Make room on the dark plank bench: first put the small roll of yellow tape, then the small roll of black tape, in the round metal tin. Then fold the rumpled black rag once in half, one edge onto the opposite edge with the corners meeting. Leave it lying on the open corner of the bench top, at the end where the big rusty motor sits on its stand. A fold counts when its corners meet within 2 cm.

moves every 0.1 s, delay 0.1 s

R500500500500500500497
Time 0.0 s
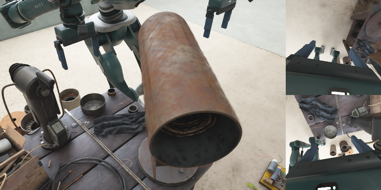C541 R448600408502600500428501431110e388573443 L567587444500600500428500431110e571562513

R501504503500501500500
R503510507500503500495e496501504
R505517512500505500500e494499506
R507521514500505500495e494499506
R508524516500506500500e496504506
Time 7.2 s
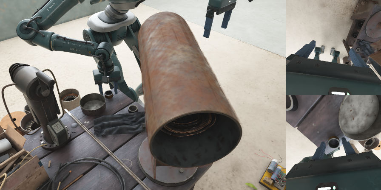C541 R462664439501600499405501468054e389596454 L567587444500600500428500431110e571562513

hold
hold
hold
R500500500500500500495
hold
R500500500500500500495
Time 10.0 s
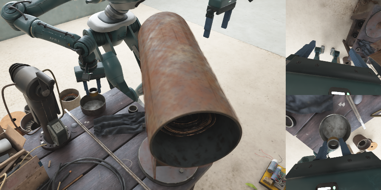C541 R447650425502600499405501468038e380580455 L567587444500600500428500431110e571562513

R499509498
hold
R500501500
hold
hold
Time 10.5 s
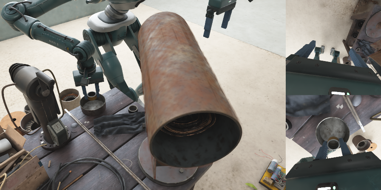C541 R446654424501600499405501468038e380580455 L567587444500600500428500431110e571562513

R499504501
R499509502
R499513501
R499515500
R499515499
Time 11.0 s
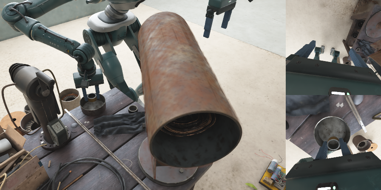C541 R446657424501600499405501468038e381581455 L567587444500600500428500431110e571562513

R499514500
R500511500e502502498
R500509500
hold
hold
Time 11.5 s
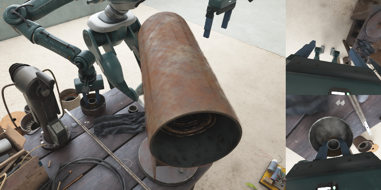C541 R446664424501600499405501468038e382583454 L567587444500600500428500431110e571562513

hold
R500502501500500500514
R500502501500500500507
hold
hold
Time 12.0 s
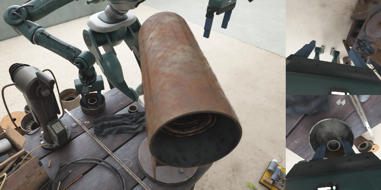C541 R446665424501600499405501468047e382583454 L567587444500600500428500431110e571562513

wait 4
R500495500
R500489500
R500483500
R500480500
R500477500
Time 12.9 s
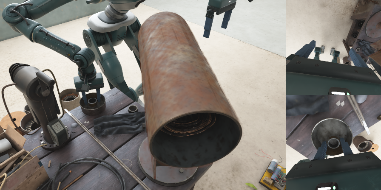C541 R446660424501600499405501468045e381581454 L567587444500600500428500431110e571562513

R500477499
R500485500
hold
hold
hold
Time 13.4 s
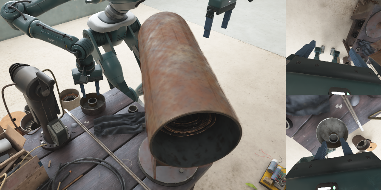C541 R446652424501600499405501468045e379580456 L567587444500600500428500431110e571562513

R509497499498501499504
R518495498495503499510
R526494498493504498500
R529494498493504498505
R529495498492504498500e515506484
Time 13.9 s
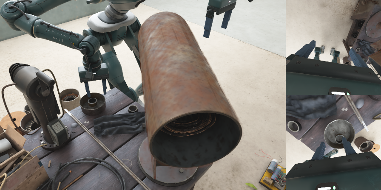C541 R455650423503600491404500473060e384577448 L567587444500600500428500431110e571562513

R530496497492505497500
R532499498493505497500
R535500497493505498500
R537503496493505499500
R537505496492505499500
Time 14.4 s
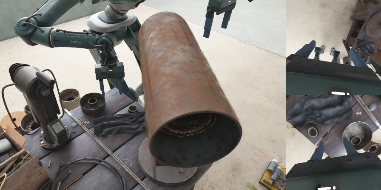C541 R470649422505597478402501481060e392591447 L567587444500600500428500431110e571562513

R534507496493505499500
R532508497494505498500
R527508497494504498500
R522509497495503499500
R514506498497502499500
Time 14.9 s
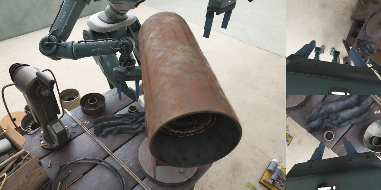C541 R486653420505594466401501489060e409608447 L567587444500600500428500431110e571562513

R507503499
hold
hold
R501504499
R502508497
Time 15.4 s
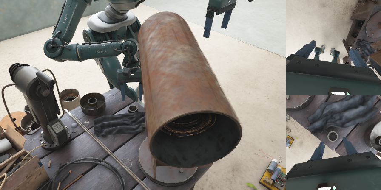C541 R489654419505593465401501490060e413611447 L567587444500600500428500431110e571562513

R502512495
R501513495
R501513495
R500512495
R501510496
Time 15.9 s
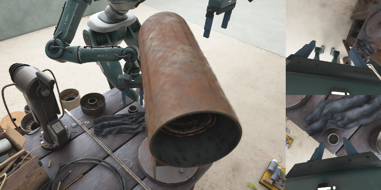C541 R490660417505594465401501490060e414612448 L567587444500600500428500431110e571562513

R501510497
R501508497
R500506497
R500503499
hold
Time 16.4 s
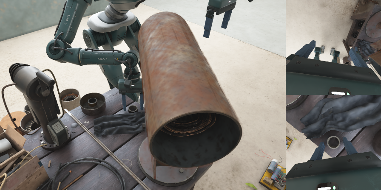C541 R490664415505594465401501490060e415613449 L567587444500600500428500431110e571562513

hold
hold
R500500499500500500495
hold
R500500500500500500495
R500500500500500500495
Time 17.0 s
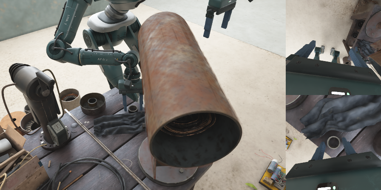C541 R490664415505594465401501490053e415613449 L567587444500600500428500431110e571562513

R500500500500500500495
R500500500500500500495
R500500500500500500495
R500500500500500500495
R500500500500500500495
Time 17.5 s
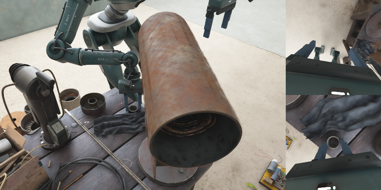C541 R490664415505594465401501490041e415613449 L567587444500600500428500431110e571562513

R500500500500500500495
hold
R500500500500500500495
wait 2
R498493502
R496486504500499500500
R495481505500498500500
R494481506500498501500
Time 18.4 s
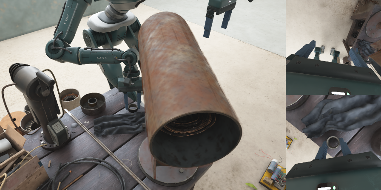C541 R489661417505593465401502489040e413611448 L567587444500600500428500431110e571562513

R492483506500497501500
R489486505500497500500
R482487502500496500500
R475488499500496500500
R470489496500496500500e467466496
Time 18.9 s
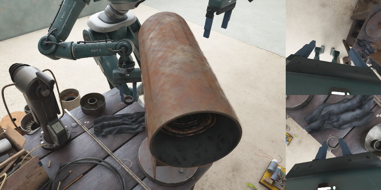C541 R484653419507593465401501484040e407607447 L567588444500600500428500431110e571562513

R468490494500495500500
R468493494500495500500
R468497496500495500500
R472499497500496500500
R475499498500496501500
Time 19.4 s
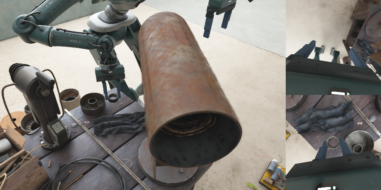C541 R467649416510593465403501475040e388580445 L567587444500600500428500431110e571562513

R479500499500496501500
R479501500500496500500e519408472
R480501501501496500500e529416475
R478499499501496500500e523440489
R480500499500496500500e511466499
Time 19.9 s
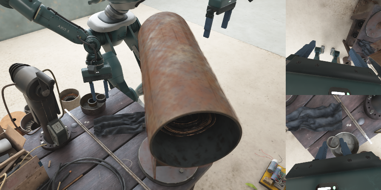C541 R456649416512594467405501468040e395544436 L567588444500600500428500431110e571562513

R484504498500497500500
R489510499
R493511499
R497507500
R499502500
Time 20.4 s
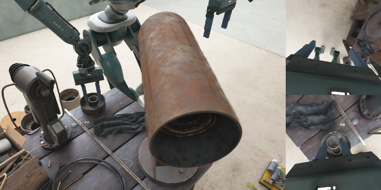C541 R449652415513594467406501465040e395542436 L567587444500600500428500431110e571562513

hold
hold
R500504500
R500508500
R500511499
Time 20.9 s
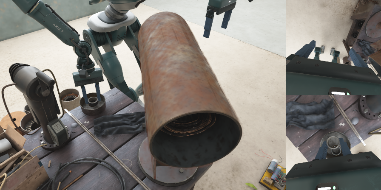C541 R449654415513594467407501464040e395543437 L567587444500600500428500431110e571562513

R500513499
R500513499
R500513499
R500512499
R500511500
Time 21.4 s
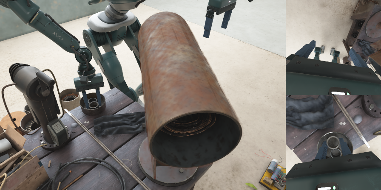C541 R449660415513594467407501465040e391553438 L567587444500600500428500431110e571562513

R500508500
R501505500
hold
R500501500
hold
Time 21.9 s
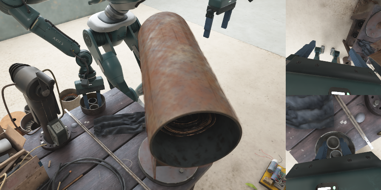C541 R449663415513593467407501465040e389559440 L567587444500600500428500431110e571562513

hold
R500500500500500500514
R500500500500500500506
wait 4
R500497501
R500493501
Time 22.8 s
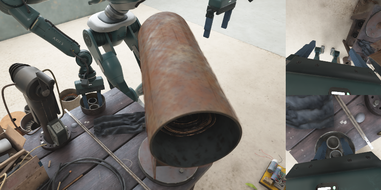C541 R449663415513593467406501465046e389558439 L567587444500600500428500431110e571562513

R500489501
R500486502
R499482502
R498479503
R498478503
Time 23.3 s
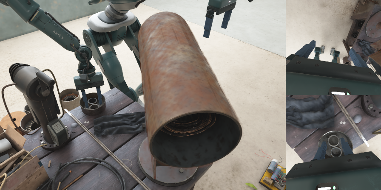C541 R449657416514593467407501464046e393549437 L567587444500600500428500431110e571562513

R498480503e512469499
R499488502e509481499
hold
hold
hold
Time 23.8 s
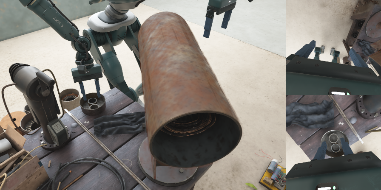C541 R448650417513593467407501465046e397537436 L567588444500600500428500431110e571562513

R501500495502501501500
R503501489505502501500
R504502483507503502500
R504501479508504503500
R504501477509504503500
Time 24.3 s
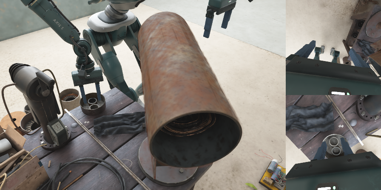C541 R449650412510596474405501468046e401536434 L567587444500600500428500431110e571562513

R505501475509504502500
R505501474509504502500
R505501475509505502500
R506501476509505502500
R505501479509504502500
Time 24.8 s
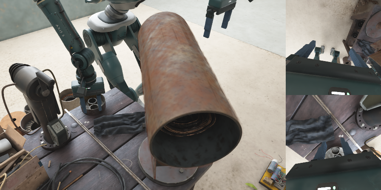C541 R452651398504599490403501476046e418533427 L567587444500600500428500431110e571562513

R505500482507503502500
R504500486506502502500
R502501492
R501501497501501500500
R500500500
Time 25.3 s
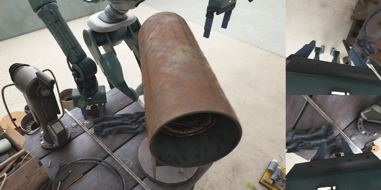C541 R454651392501600499402501480046e418539425 L567587444500600500428500431110e571562513

hold
R500501500500500500495
R503506501500501500500
R505511502500502500500
R505514502500502500495
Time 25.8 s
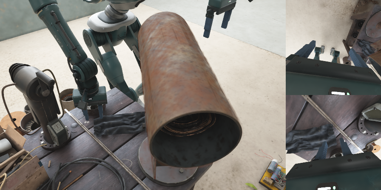C541 R455653392501600499402501481041e420540424 L567587444500600500428500431110e571562513

R504515502500502500500
R502514501500501500496
R501514500e510507496
R500513500e511506496
R500512501e513504496
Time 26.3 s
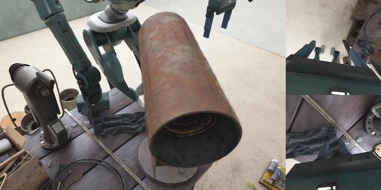C541 R456660393501600499401501483032e424543423 L567587444500600500428500431110e571562513

R500510502501500500500e523498496
R500506500500500500500e531491497
R500502498499500500500e525493498
hold
hold
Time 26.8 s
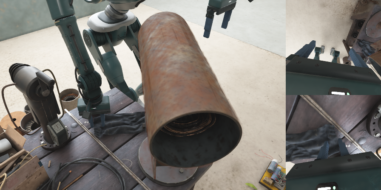C541 R456664393501600499401501483032e435542421 L567588444500600500428500431110e571562513

R500500500
R500500500
R500503500e500503500 L500503500e500503500
R500507500e500507500 L500507500e500507500
R500508500e500508500 L500509500e501508500
Le500505500
hold
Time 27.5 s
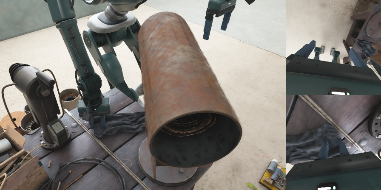C541 R456666392501600499401501483032e435544421 L567590444500600500428500431110e571564513

R500502500
hold
hold
R500502500500500500492
hold
hold
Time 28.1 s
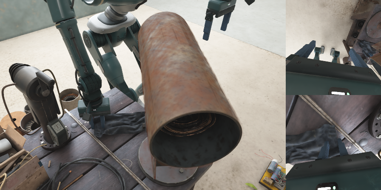C541 R456666392501600499401501483025e435544421 L567590444500600500428500431110e571565513

hold
R499502500500500500492
hold
hold
hold
R499502501500500501493
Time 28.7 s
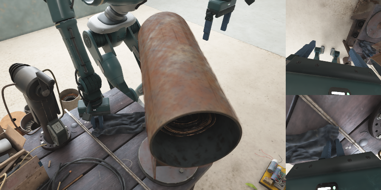C541 R456666392502600498401501483016e435544421 L567590445500600500428500431110e571565513

hold
R500502500500500500497
hold
R499502500500500500497
hold
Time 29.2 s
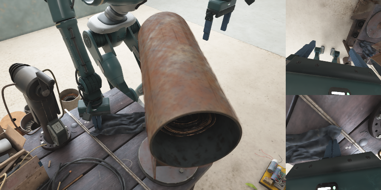C541 R456666392501600498401501483003e435544421 L567590445500600500428500431110e571565513

hold
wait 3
R501496501
R502490501
R503485500
R503483501
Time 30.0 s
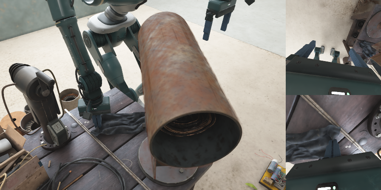C541 R457664393501600498401501483002e435542421 L567590444500600500428500431110e571565513

R503481502e490487505
R503479503
R504478504500499500500
R505477504501497500500
R506476505501497500500
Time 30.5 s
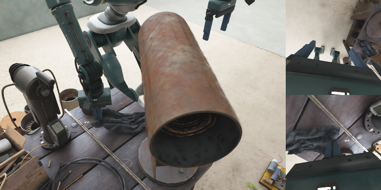C541 R458654394501600498402501483002e431534424 L567590444500600500428500431110e571565513

R505476506500497500500
R506477508
R506477508500498500500e490486508
R506478508501497500500e489488508
R506479508e493488508
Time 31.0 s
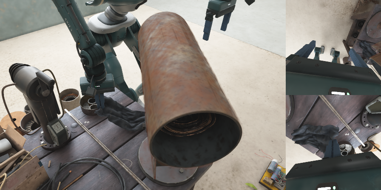C541 R461641397501600498402501478002e428525429 L567590444500600500428500431110e571565513

R507481508500498500500e497488508
R506483508500498500500e493491507
R505486508500498500500e491495505
R504489507e491497504
R502493504500499500500e495499503
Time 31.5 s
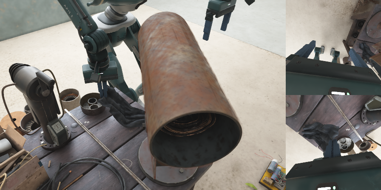C541 R464632401502600499403501474002e424520432 L567590444500600500428500431110e571565513

Re498500501
hold
hold
hold
hold
hold
